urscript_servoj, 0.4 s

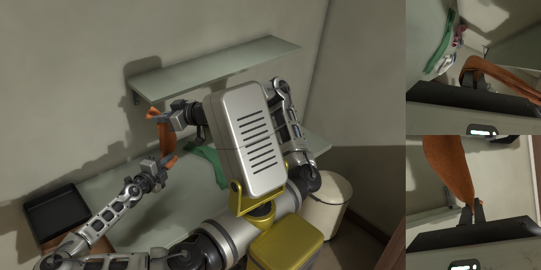R joints 126 25 -79 116 -114 78 -103, 433 25 346, 86 35 -38, -38 92 0, 6. L joints 88 56 -93 125 -36 0 43, 423 1 169, 34 -94 -6, 19 0 98, 4. Torso joints 223. Base. Camera -303 468 917, 61 -52 -60, -65 -76 0
servoj([2.1986, 0.4421, -1.3752, 2.0169, -1.9913, 1.3682, -1.8029]) # right
rq_move(240) # right
servoj([1.5408, 0.9795, -1.6296, 2.1901, -0.6247, 0.0059, 0.7421]) # left
rq_move(245) # left
set_torso([0.223])
set_base([0.000, 0.000, 0.0000])

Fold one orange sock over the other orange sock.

servoj([2.1867, 0.4438, -1.3846, 2.0389, -2.0120, 1.3684, -1.7808]) # right
rq_move(244) # right
servoj([1.5249, 0.9783, -1.6166, 2.1811, -0.3947, 0.0230, 0.9492]) # left
rq_move(255) # left
